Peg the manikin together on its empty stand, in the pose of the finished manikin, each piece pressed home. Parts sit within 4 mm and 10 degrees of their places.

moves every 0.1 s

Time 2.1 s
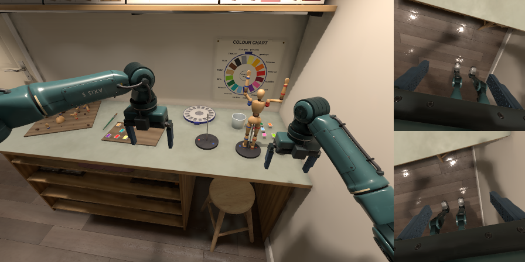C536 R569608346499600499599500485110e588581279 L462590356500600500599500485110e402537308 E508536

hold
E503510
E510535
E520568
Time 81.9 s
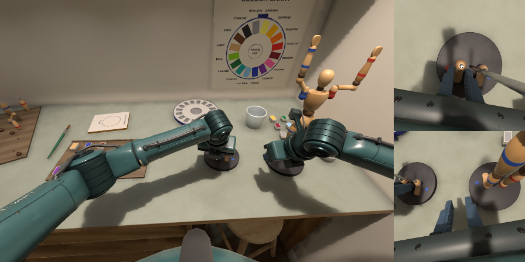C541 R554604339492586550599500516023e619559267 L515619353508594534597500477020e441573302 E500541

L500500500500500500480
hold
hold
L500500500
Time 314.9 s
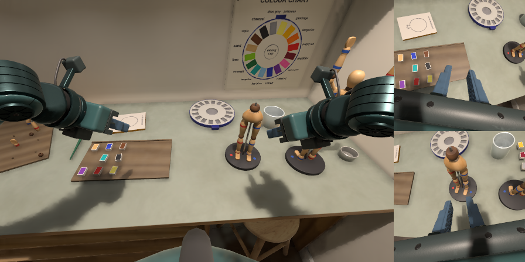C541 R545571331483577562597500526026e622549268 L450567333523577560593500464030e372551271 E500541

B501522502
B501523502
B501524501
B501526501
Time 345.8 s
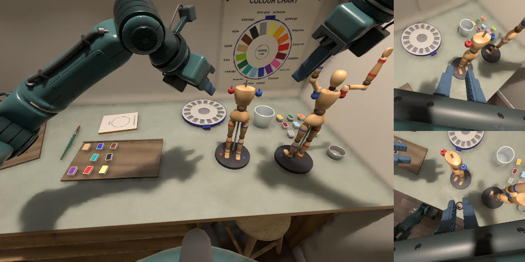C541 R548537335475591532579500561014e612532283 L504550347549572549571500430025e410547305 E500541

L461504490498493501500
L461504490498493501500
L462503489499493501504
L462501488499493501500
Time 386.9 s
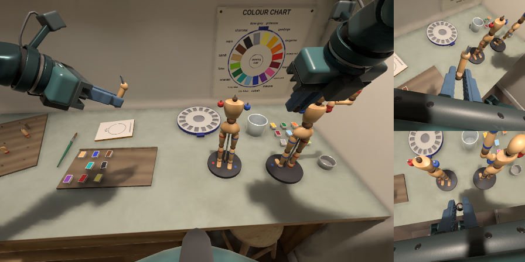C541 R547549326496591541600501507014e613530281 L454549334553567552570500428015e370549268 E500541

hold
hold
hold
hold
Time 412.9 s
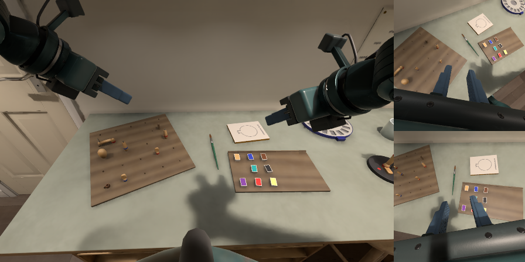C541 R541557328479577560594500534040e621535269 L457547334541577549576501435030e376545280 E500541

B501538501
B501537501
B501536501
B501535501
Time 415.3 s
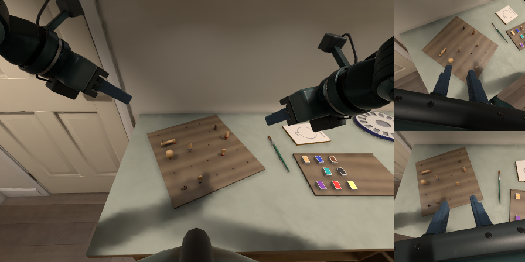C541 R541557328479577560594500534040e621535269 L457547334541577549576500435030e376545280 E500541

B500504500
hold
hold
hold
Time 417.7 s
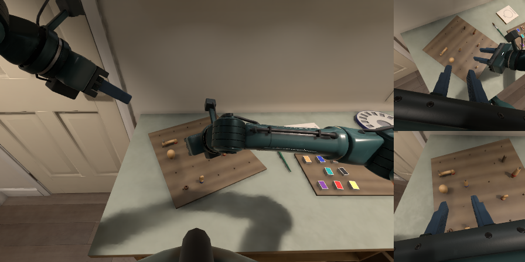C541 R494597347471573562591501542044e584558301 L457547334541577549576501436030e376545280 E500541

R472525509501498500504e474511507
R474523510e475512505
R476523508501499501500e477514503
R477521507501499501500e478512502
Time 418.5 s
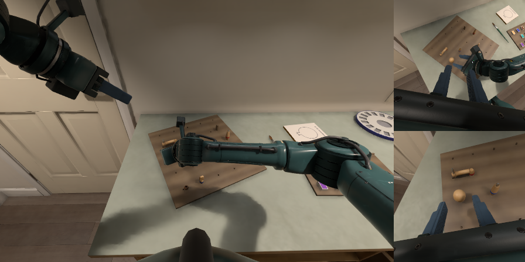C541 R475616356468572562590501545048e565567303 L457547334541577549576501436030e376545280 E500541

R493519513
R494519512500500500495
R493518512
R494516513
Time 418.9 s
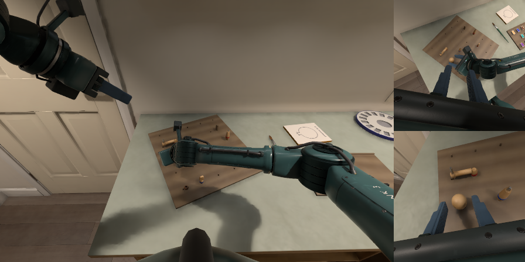C541 R472624362468572562589501545046e559571303 L457547334541577549576501436030e376545280 E500541

R496510508
R499503503
hold
hold
hold
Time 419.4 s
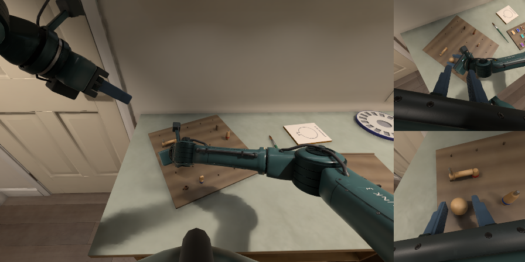C541 R471627364468572562589501545046e557572302 L457547334541577549576501435030e376545280 E500541

hold
R500501500
R500502499
R499503499e499498501
R500503500
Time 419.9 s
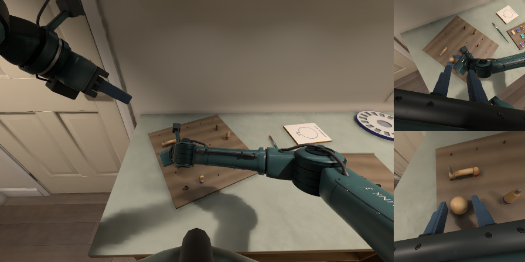C541 R471627364468572562589501545046e557572303 L457547334541577549576501436030e376545280 E500541

hold
hold
hold
R500500499500500500460
R500500500500500500460
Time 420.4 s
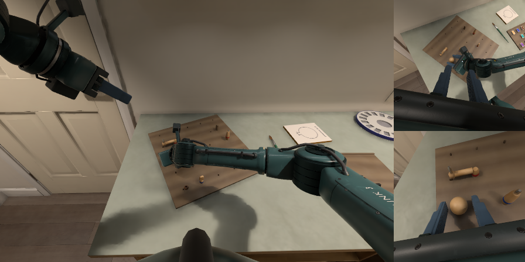C541 R471628364468572562589501545046e557571303 L457547334541577549576501436030e376545280 E500541

R500500500500500500460
R500500500500500500467
hold
hold
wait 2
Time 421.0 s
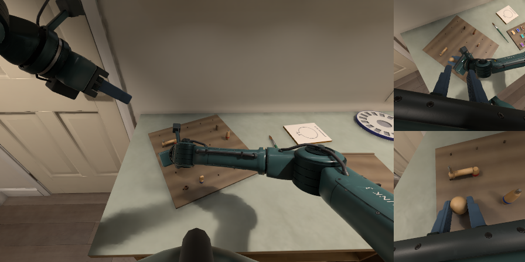C541 R471628364468572562589501545029e557571303 L457547334541577549576501435030e376545280 E500541

R499491500 L498506505500502500500
R499482500 L497512511500503499500
R499477500 L497515513501504499500
R500478500 L497515512501504499500
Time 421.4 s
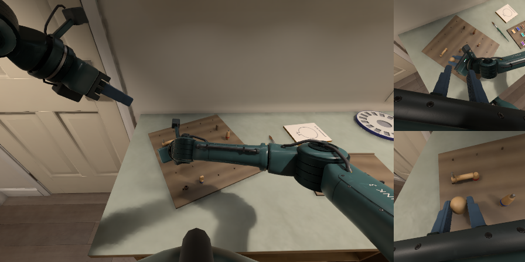C541 R471622363468572562589501545029e558569304 L456550337543576548574500433030e376547278 E500541

R500477500 L497516513501504499500
R500476500 L496516514501504499500
R504475498e507486505 L496518516501505499500
R510477496500501500500e512486504 L496519516501505499500
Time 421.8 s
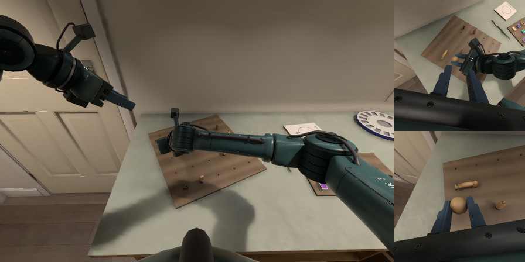C541 R471612363468572562589501545029e560564305 L455557343548575546569500428030e375551277 E500541

R516480494500502500500 L496520517501505499500
R520482492500502500500 L495520517501505499500
R523482490500502500500 L494522519501506499500
R525481489500502500500 L493523520501506499504
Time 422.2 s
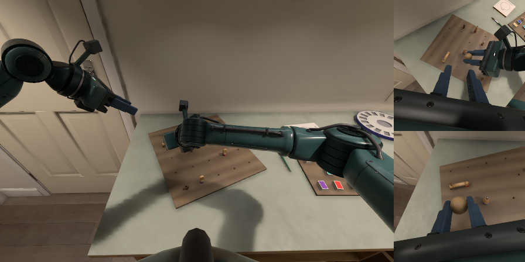C541 R479603360470571563590501543029e569560305 L453566350552574542563500422030e376555276 E500541

R527481489500502500500 L493524520501506499500
R528481490500502500500e527488495 L493525520501507499500
R529480489500502500500e527486494 L493525520501507499500
R529479488500503499500 L494525520501507499500
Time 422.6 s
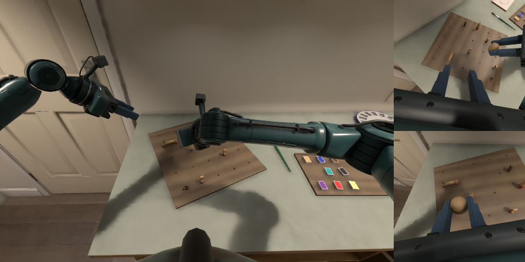C541 R491595355471571564592501540029e580556303 L450577359558572538555500416034e379560278 E500541

R529478487 L497526520501506499500
R529479487499502500500 L500526521501506499503
R530480487500503500500 L506527520501504499500
R531480487500503500500 L513528518501502499500
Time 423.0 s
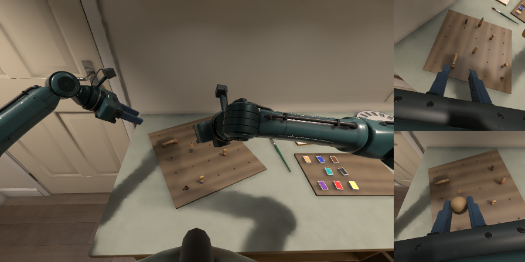C541 R502587350474571565593501537029e591552299 L449586366562571534548500412037e384565283 E500541

R530480487500503500500 L518528515500501500495
R529479488e525485485 L520526514
R528480488500502500500 L520524513
R527481488499502500500 L520523512
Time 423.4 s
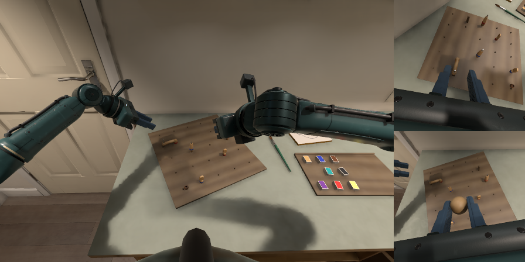C541 R514578344476571566594500534029e602546292 L457598373563571532546499411032e393569288 E500541

R527481488500503500500 L520521511
R526481489 L521522509
R525483489500502500500 L519521508e516505507
R524484489499502500500 L517521507e515505507
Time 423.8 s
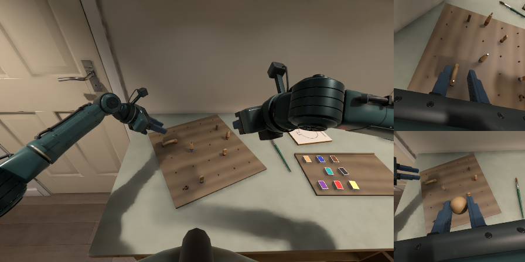C541 R526570339478571567595501531029e611542284 L466607377562571532546500411032e400573292 E500541

R521484490500502499500 L515520508e515505506
R519484491500502499500 L513521507
R519485493 L511520507
R520487493500502500500 L509521506
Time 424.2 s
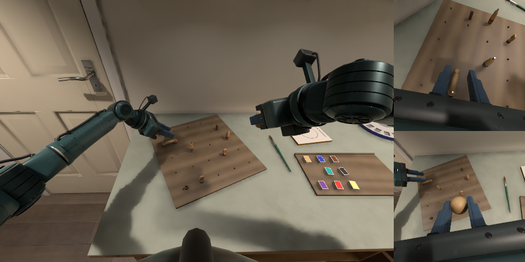C541 R536563335480571567596500528029e617539276 L472617380562571533547500412032e407575294 E500541

R519488493 L508521505
R518488493500502500500 L506520504
R518488494 L505519503
R516490495 L504517502
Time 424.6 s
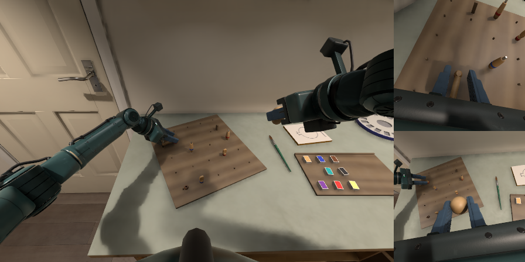C541 R543558332482571568597500526029e622537268 L475625382562571533547500412032e413578295 E500541

R510494497 L503511501
R503497499500501500500
R500499500
L499500500
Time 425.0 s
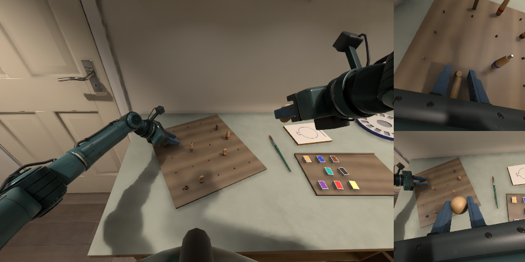C541 R546556331482571568597500525029e623536266 L476628382562571533547500412032e415579295 E500541

hold
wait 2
L500501501
L501502500
L501502500
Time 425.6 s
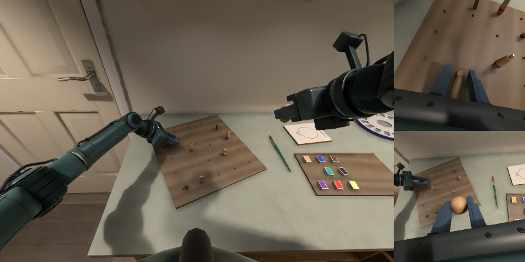C541 R546556331482571568597500525029e623536266 L476628383562571533547500412032e415579295 E500541

hold
L500501500
hold
L500500500500500500468
L500500500
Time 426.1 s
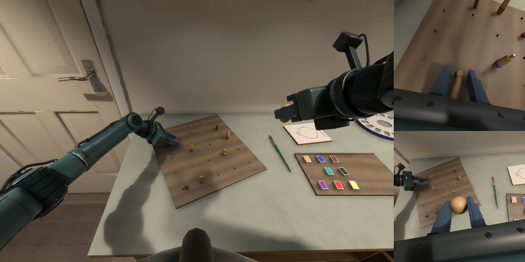C541 R546556331482571568597500525029e623536266 L476629382562571533547500412027e415579295 E500541

hold
hold
hold
hold
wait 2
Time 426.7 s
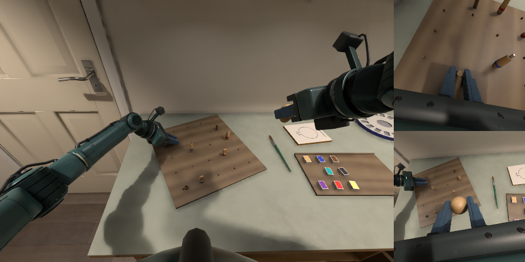C541 R546556331482571568597500525029e623536266 L476629382562571533547500412015e415579295 E500541

L501491500
L501482500
L500477500
L499478501
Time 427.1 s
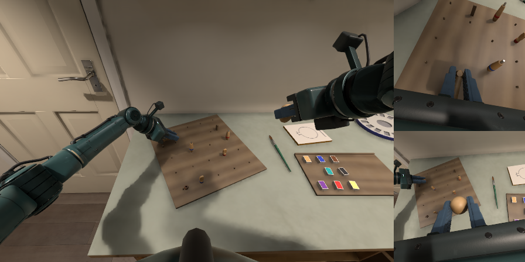C541 R546556331482571568597500525029e623536266 L476622382562571533547500412015e413577295 E500541

L499476500
L499474498
L497472494500499500500
L496470491500498500500e481489496
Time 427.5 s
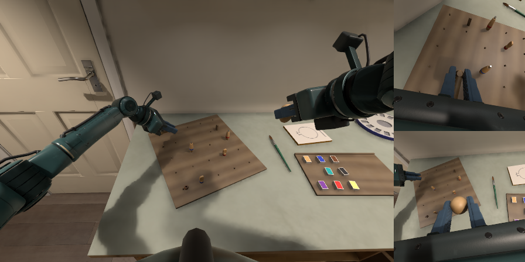C541 R546556331482571568597500525029e623536266 L475611381562571534548500412015e409574295 E500541

L494471487500498500500e477489493
L494472483500498499500
L494473479500497499500
L494472478500496500500
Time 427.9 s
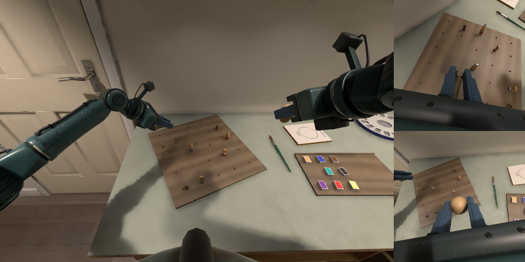C541 R546556331482571568597500525029e623536266 L473599373560571537552500415015e399570292 E500541

L493471477500496500500
L493469477500497500500
L493469476500497500500
L494470476500496500500
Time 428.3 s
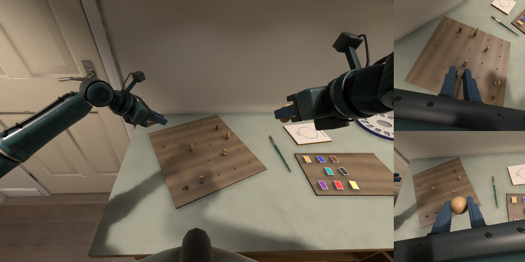C541 R546556331482571568597500525029e623536266 L470586364558571541557501418015e390566287 E500541

L494470476499496500500
L494470476499496500500
L493472476500496500500
L492473477500497500500
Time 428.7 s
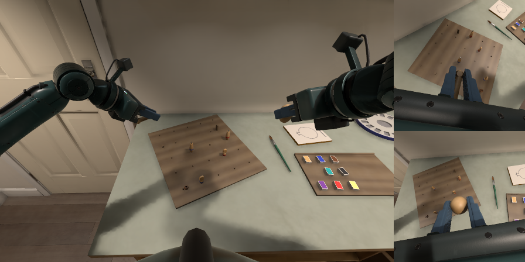C541 R546556331482571568597500525029e623536266 L467575355556571544561500421015e383562283 E500541

L492474478500497500500
L493474479500497500500
L494475480500497500500
L495475482500497500500
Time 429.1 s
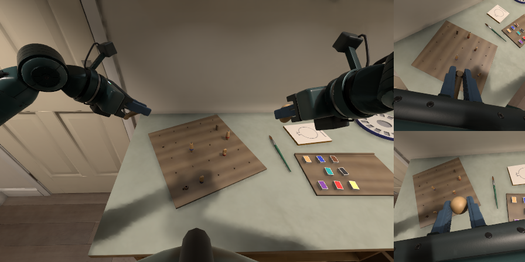C541 R546556331482571568597500525029e623536266 L464563345553571547565501424015e379557280 E500541

L495478483499497500500e492486495
L495479484499498500500
L495481485500498500500
L495481485500498500500
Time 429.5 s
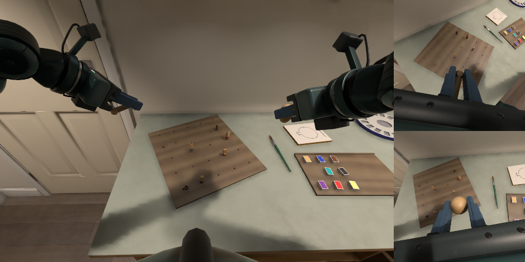C541 R546556331482571568597500525029e623536266 L462554338552571548568500427015e376551277 E500541

L495482486500497500500
L495484487
L497491492500499500500
L499497497
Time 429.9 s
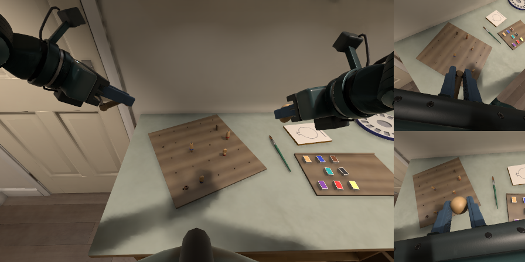C541 R546556331482571568597500525029e623536266 L460549334550571550570500429015e374548276 E500541

hold
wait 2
B500499500
B500497500
B500494500
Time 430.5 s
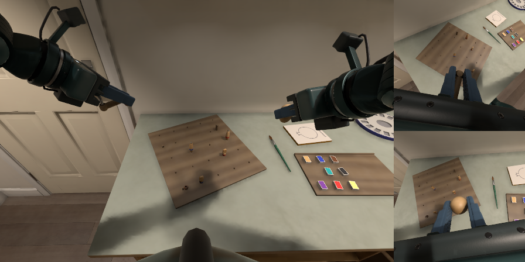C541 R546556331483571568597500525029e623536266 L460549334550571550570500429015e374548276 E500541

B500492500
B499491500
B499489500
B499487500
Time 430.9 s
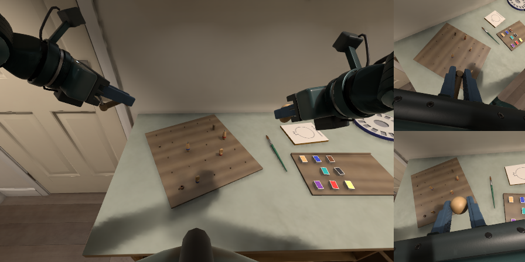C541 R546556331482571568597500525029e623536266 L460549334550571550570500429015e374548276 E500541

B500485499
B500484499
B499482500
B499480500
